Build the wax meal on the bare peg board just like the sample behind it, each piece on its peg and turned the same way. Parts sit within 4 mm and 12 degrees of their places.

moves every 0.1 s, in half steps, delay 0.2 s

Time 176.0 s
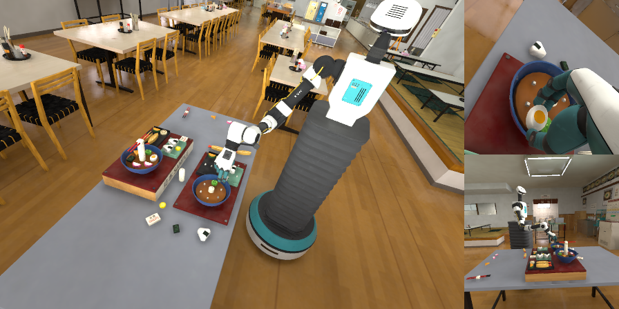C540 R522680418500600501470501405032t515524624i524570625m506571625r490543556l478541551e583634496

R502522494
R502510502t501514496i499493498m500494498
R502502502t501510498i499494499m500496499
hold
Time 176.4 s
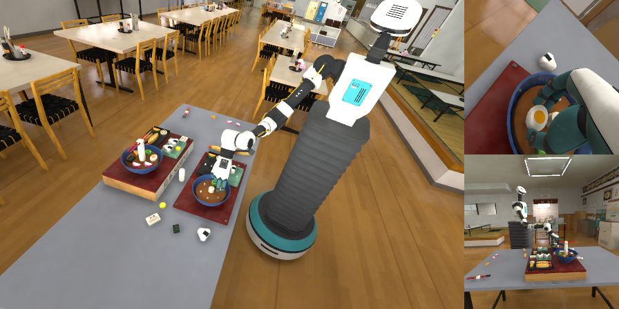C540 R521685414500600501478501402032t515524624i524570625m506571625r490543556l478541551e583633492

hold
Ri499494499
hold
hold
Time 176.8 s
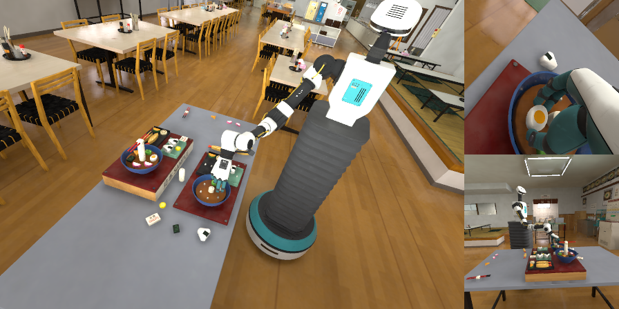C540 R521686414499600501478500402032t515523624i524570625m506572625r490543556l478541551e583633492

R504496504
hold
hold
hold
hold
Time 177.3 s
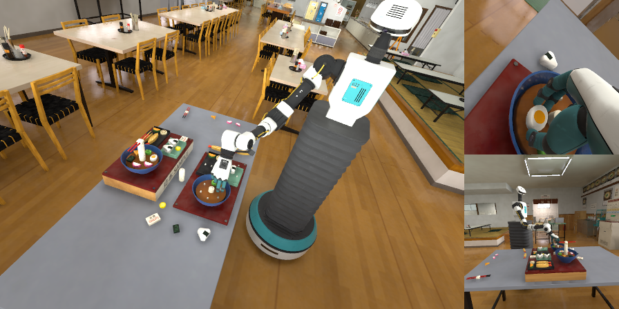C540 R521686414499600501478500402032t515523624i524571625m506572625r490543556l478541551e583633493

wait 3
R504500500500498498500
R504506500
R504508502
R504508500
R504508500
R504508500
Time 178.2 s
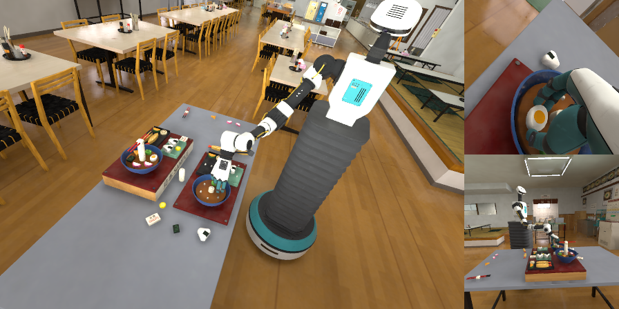C540 R522687414500600501479501402032t515523624i524570625m506572625r490543556l478541551e583633492

R504508502
hold
Rt500512498
R502500502t500513497i499493498m500495498
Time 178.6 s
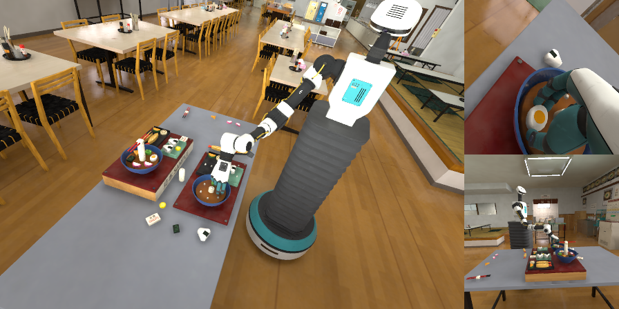C540 R522690414500600501479501402032t515523624i524570625m506572625r490543556l478541551e583633492

Rt500515496i499492498m500494498
hold
R502496502t500506499i500497500m500497500
R504494502t500499500i500501500m500501500
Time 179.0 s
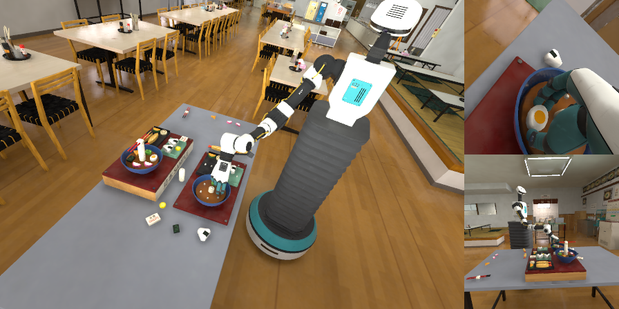C540 R522690414500600500479500402032t514524624i524570625m506571624r490543556l478541551e583633492

R504490502t500497500i500503500m500503500
R504484500t501495500i500505500m500505500
R502472500
R502462500t500496500i500504500m500502500r500499502l500499501
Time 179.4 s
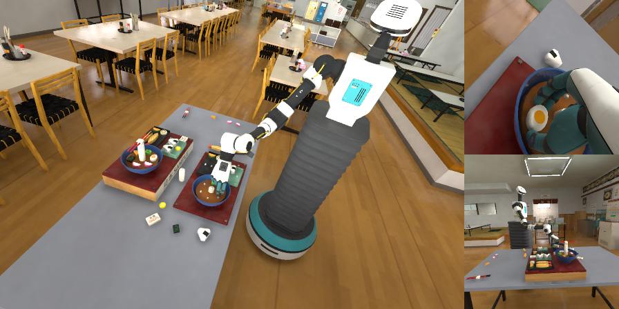C540 R522689414500600501479501402038t514521624i524573625m506575625r490543556l478541551e583633492

R502466500t500498500r500500504l501498505
Rr500499505l500499504
Rr500497505l500499503
Rr500497504l500499504
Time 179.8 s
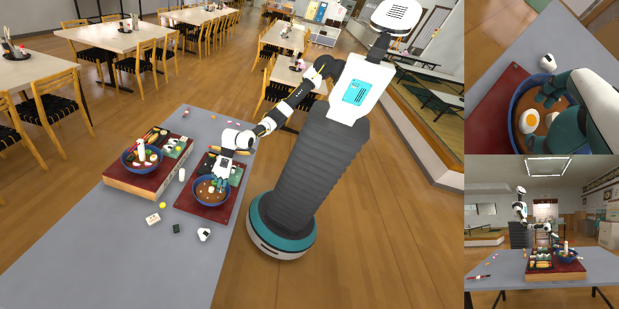C540 R522683414500600501479501402044t515517624i524577625m506577625r490543560l478540554e582633493

Rr500498503l501499504
R504492502r500500502l501500504
R504482502r500500502
R502472508t500497500i500502500m500503500
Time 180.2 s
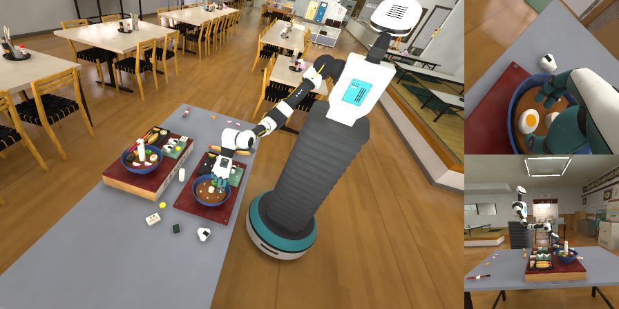C540 R522683414500600501479501402044t515517624i524577625m506577625r490540564l479539558e582633493

R497464524500502500500r500500502
R494466540500506500500
R491476552500508500500
R493488552500508500500
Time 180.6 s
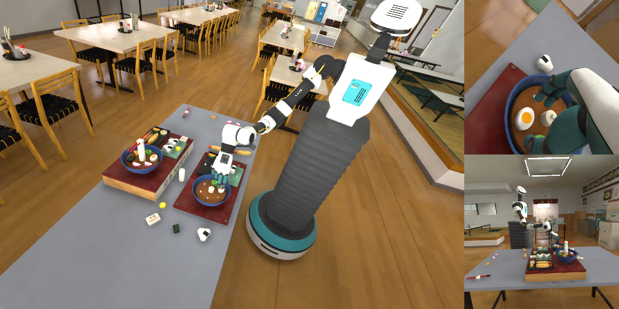C540 R521678418500600501477501403049t515515624i524579625m506579625r490540566l479539559e581634498

R494498544500506500500
R496500530500504500500
R499500514
R502496504
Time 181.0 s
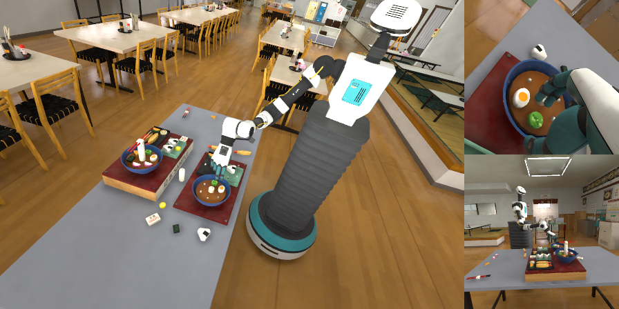C540 R520677426500600501473501404049t515515624i524579625m506579625r490540566l479539559e579634506

hold
hold
hold
B500500496
B500499488
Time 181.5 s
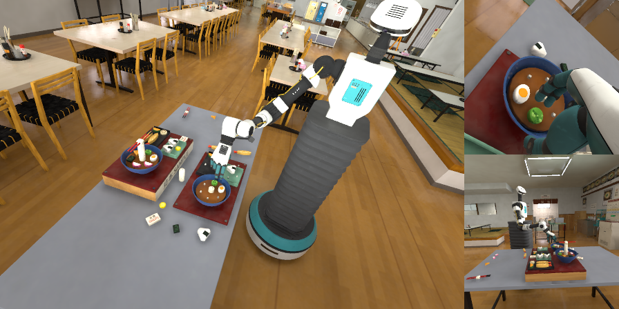C540 R519677427500600501473501404049t515515624i524579625m506579625r490540566l479539559e579634508

B500499476
B499498464
B499498453
B498497444
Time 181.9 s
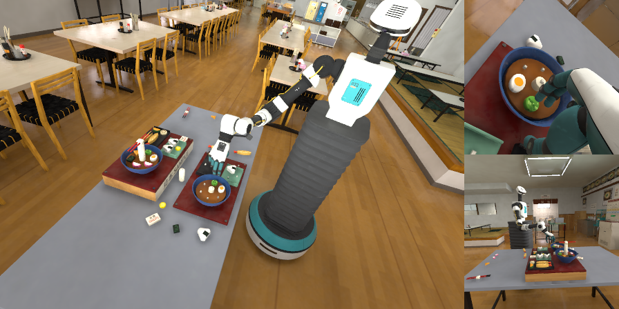C540 R515677437500600501467501406049t515515624i524579625m506579625r490540566l479539559e579634514

B498496435
B498496429
B498496424
B497496419
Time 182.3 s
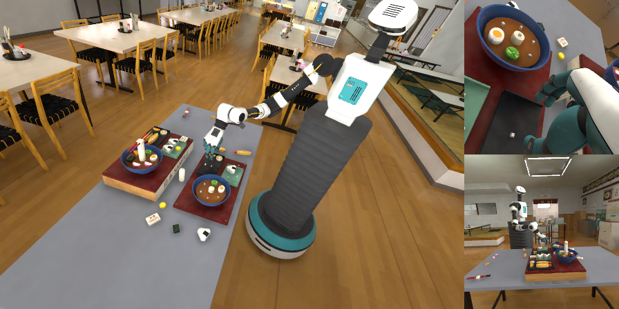C540 R506677467501600500451501413049t515515624i524579625m506579625r490540566l479539559e583634531

B497495417
B497495416
B498496419
B498496421
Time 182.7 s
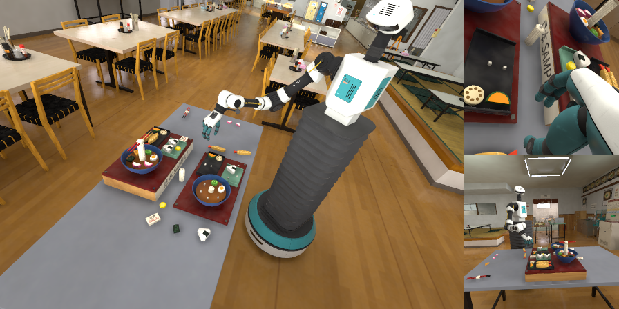C540 R502677507501600500432501427049t515515624i524579625m506579625r490540566l479539559e592634552

B498496428
B498496435
B498497443
B498497452
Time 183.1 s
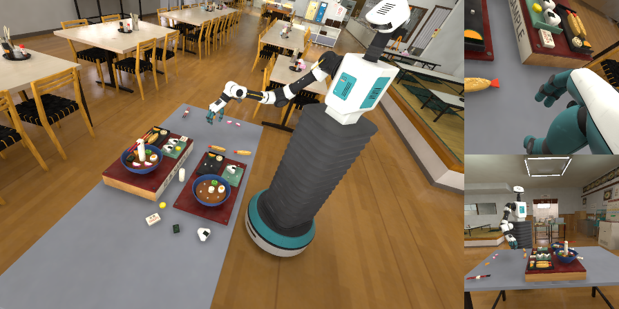C540 R506677540501600500419501441049t515515624i524579625m506579625r490540566l479539559e601634565

B499498462
B499499474
B499499486
hold
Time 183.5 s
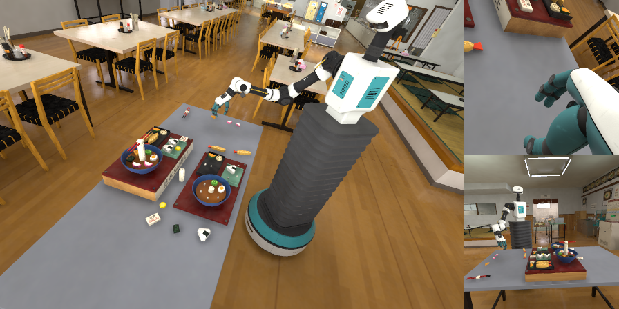C540 R512677562501600500412500452049t515515624i524579625m506579625r490540566l479539559e611634575

hold
hold
R508502506500502500500 B500500500
R515510517500504500500
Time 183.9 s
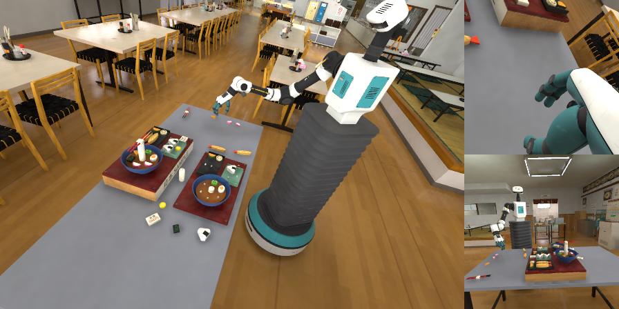C540 R513677564501600500411501454049t515515624i524579625m506579625r490540566l479539559e613634577

R526520531500506500500
R534526544500508500500
R543538556500510502500
R549544565500512502500
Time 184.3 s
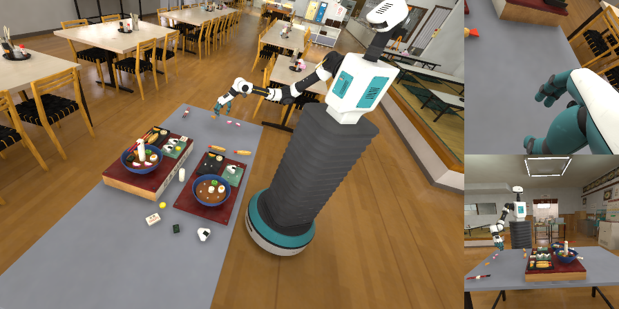C540 R517681570501600500410501457049t515515624i524579625m506579625r490540566l479539559e618635582

R549544565500514500500
R545540560500512500500
R536532548500510500500
R530526538500508500500
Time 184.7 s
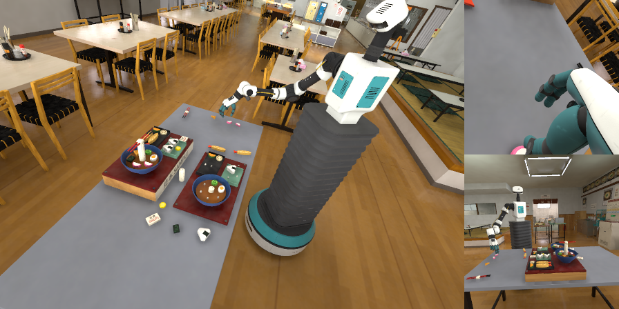C540 R526690583500600500406500465050t515514624i524579625m506579625r490540566l479539559e628633592

R521516527502506500500
R513510517
R506504506500502500500
hold
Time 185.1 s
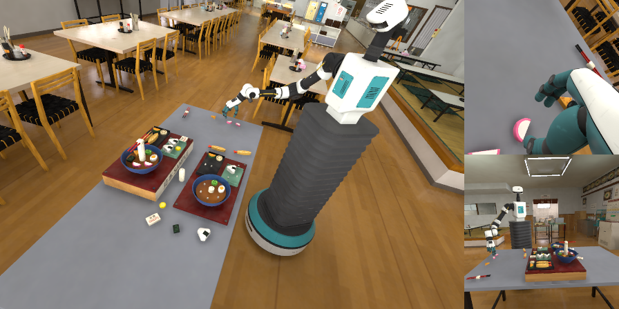C540 R531694589500600500405500469050t515514624i524579625m506580625r490540566l479539559e632632596

hold
R502496498
hold
R502500498
R502510500
R504522500
R504534500
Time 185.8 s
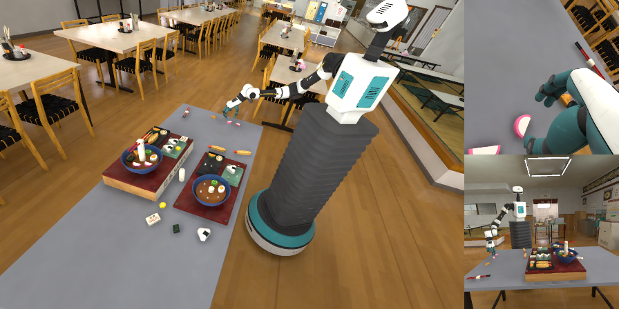C540 R531695589500600500405500469050t515514624i524579625m506580625r490540566l479539559e632632596

R504536500502500502500
R502534500
R502526500
R500516498
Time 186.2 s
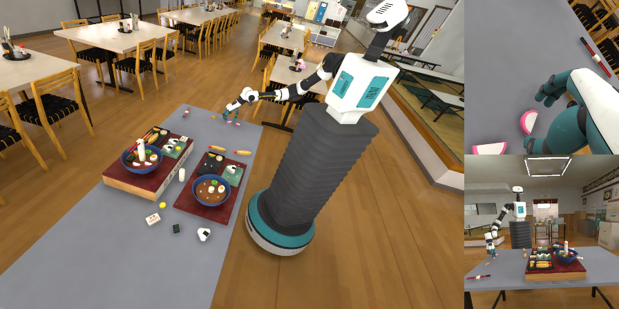C540 R532701590500600500405500469050t515514624i524579625m506580625r490540566l479539559e632634593

R500506498
hold
hold
Rt500506500i500495500m500496500
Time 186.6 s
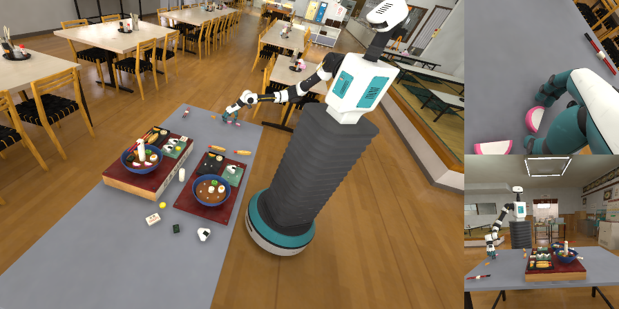C540 R532706590500600500405500470050t515514624i524579625m506580625r490540566l479539559e631635591

hold
R502498498i500495500m500496500
Rt500504500i500495500m500496500
Rt500503500i500495500m500496500
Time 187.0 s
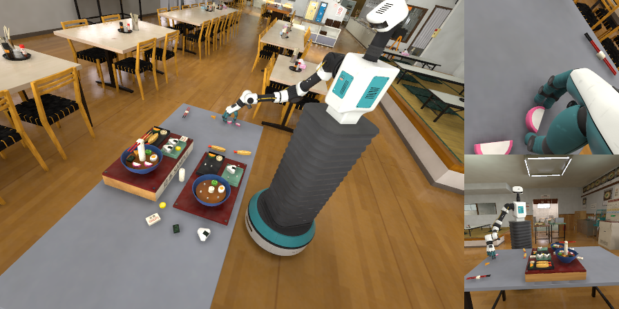C540 R532706590500600501405500470041t515519624i524575625m506576625r490540566l479539559e631635590

Rt500503500i500495500m500496500
Rt500504500i500495500m500496500
Rt500499500i500495500m500501500
Rt501500500i499499500m501500500
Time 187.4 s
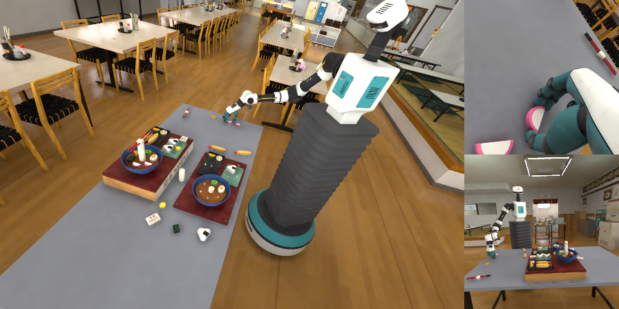C540 R532706590500600500405500470034t515521624i524569625m506572625r490540566l479539559e631635591

Rt501507499i499497499m500497499r500501499l500500499
Rt501515497i499495498m500494498r500500497l500500497
Rt501511498i499496499m500496499
Rt501511498i499496499m500496499r500500497l501500497
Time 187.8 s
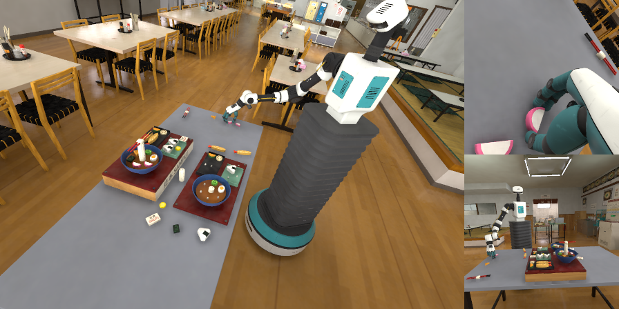C540 R532706590500600500405500470033t515522624i524568625m506572625r490540565l479539558e631635591

Rt501511498i499495499m500495499r500500497l501501498
R498498498r500500497l501501498
Rr500500497l500500498
Rt500511498r500500497l500500498
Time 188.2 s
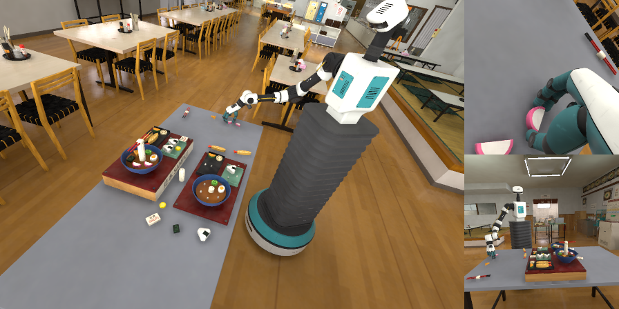C540 R532706590500600501405500470032t515523624i524568625m506572625r490540561l479540555e631635590

hold
Rt500514497i499494498m500494498r500501497l500501498
Rt501514497l500501498
R502492498500502500500t501515496i499492498m500492498
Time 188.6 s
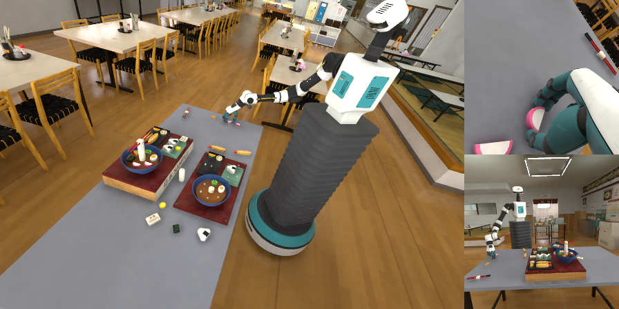C540 R532706590500600501405500470032t515523624i524568625m506572625r490540559l479540553e631635590

R504480498r500501499l500501499
R510466495500504500500t501516497
R522454491500510500500r500502499
R541446484500520500500
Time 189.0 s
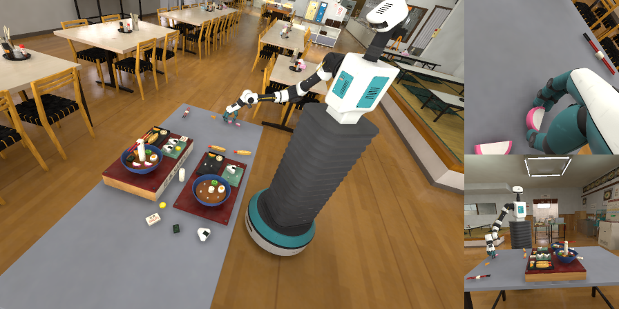C540 R532703590500600500404500471031t514523624i524568625m506571625r490541557l478542551e633634592

R557438477500528500500t502517496m500492498
R570436472500534500500
R576440470500536500500
R578444470500538500500
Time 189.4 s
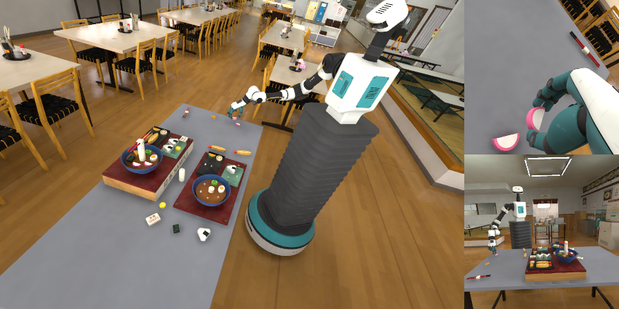C540 R541693587500600500401500485031t514523624i524568625m506571625r490543556l478542551e642632598

R574450470500538500500
R567458474500534500500
R559464475500530500500
R547472480500524498500
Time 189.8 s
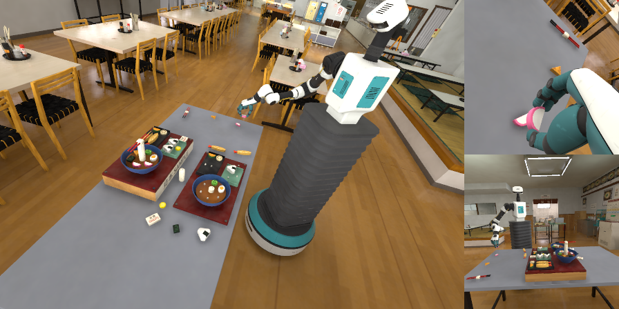C540 R557682580499600500401499513031t514523624i524568625m506572625r490543556l478542551e658628604

R535480484500518498500
R521488489500510498500
R508494494
hold
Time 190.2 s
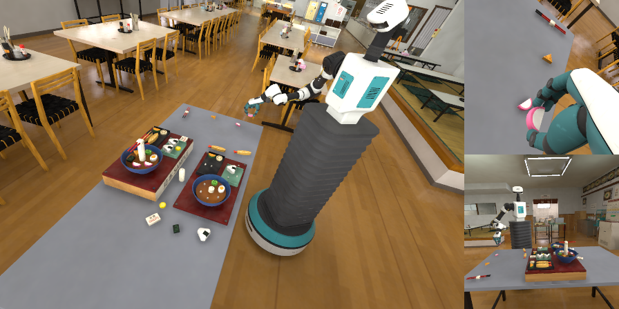C540 R565678577499600500404499526031t514523624i524568625m506571625r490543556l478542551e664629602

hold
R500498498500500500500
hold
hold
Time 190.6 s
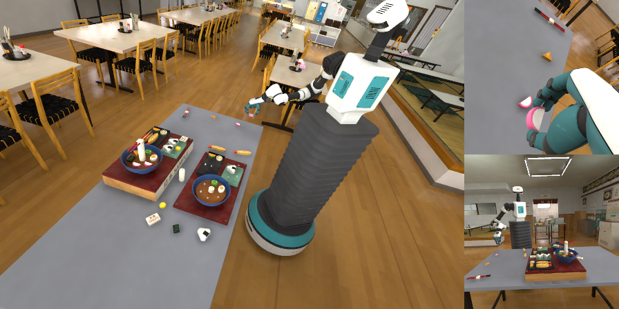C540 R565678577499600500404499527031t514523624i524568625m506571625r490543556l478542551e664629602

R498498496
hold
B501501500
B504504501
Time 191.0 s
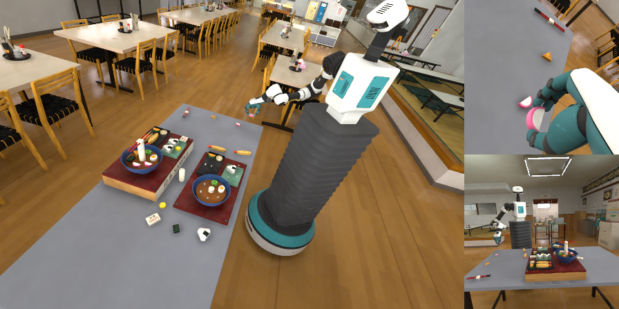C540 R565678577499600500404499527031t514523624i524568625m506571625r490543556l478542551e664629602

B509509503
B515515505
B520521506
B525526508
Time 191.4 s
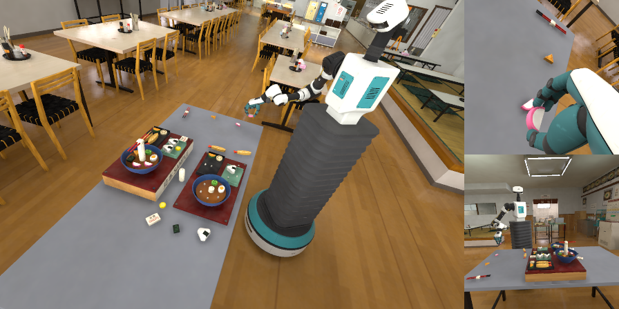C540 R563678573499600500403499526031t514523624i524568625m506571625r490543556l478542551e661629597

B529530509
B533534511
B537538512
B541543513
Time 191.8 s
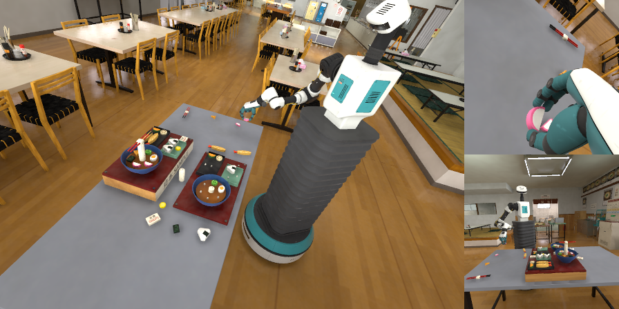C540 R553677555499600500403499523031t514523624i524568625m506571625r490543556l478542551e651629582

B544546514
B546548515
Rt503517496m500491497 B548551516
B550553517
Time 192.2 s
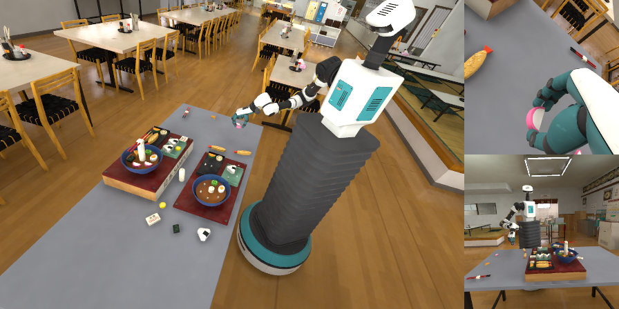C540 R539677528499600500402499520031t514523624i524568625m506571625r490543556l478542551e636629559

B551554517
B553555517
B553555517
B553556517
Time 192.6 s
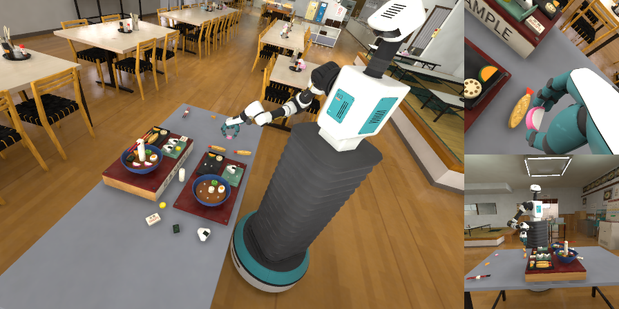C540 R526678499499600500401499515031t515523624i524568625m506571625r490543556l478542551e623629538

B553555517
B550552516
B549552516
B546549515
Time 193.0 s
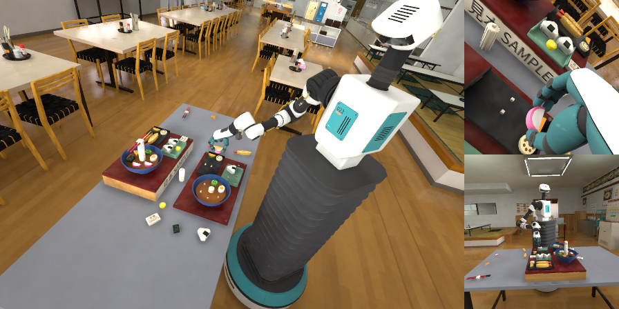C540 R511677464499600500401499510031t515523624i524568625m506571625r490543556l478542551e607629508

B544546515
B541543514
B538539512
B534535510
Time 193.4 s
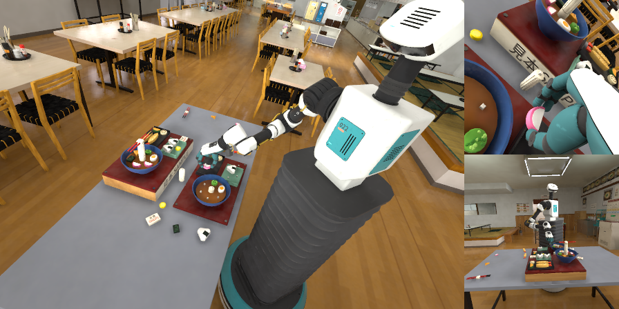C540 R500678433499600500400499506031t515523624i524568625m506571625r490543556l478542551e593629481

B530531510
B526526509
B521521507
B516517505
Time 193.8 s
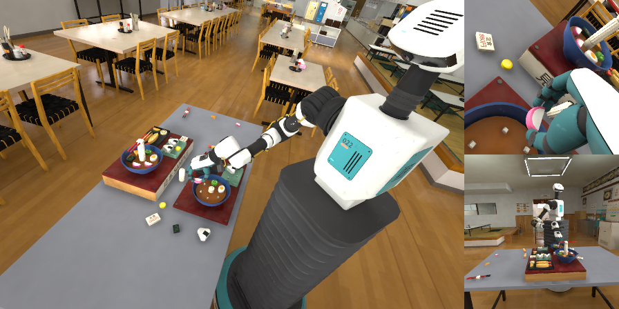C540 R492678409500600500400500503031t515523624i524568625m506571625r490543556l478542551e583628457

B510511503
B505505501
Rt501517496
hold
